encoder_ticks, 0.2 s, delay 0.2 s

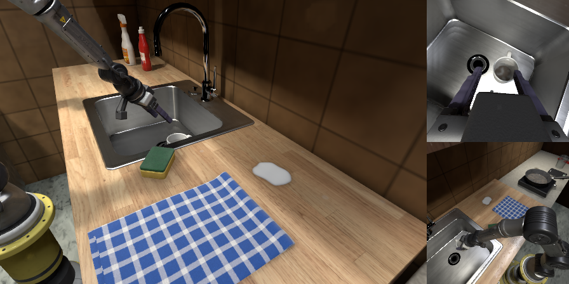R joints -23 9 21 114 -2 -2 2, 443 190 935, 55 24 -80, 40 -92 0, 60. Camera 215 -529 1320, 43 71 -56, 85 -52 0
1785,2154,2288,3349,2028,2029,2067,60

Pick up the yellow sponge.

1820,2134,2198,3299,2102,2350,1944,73
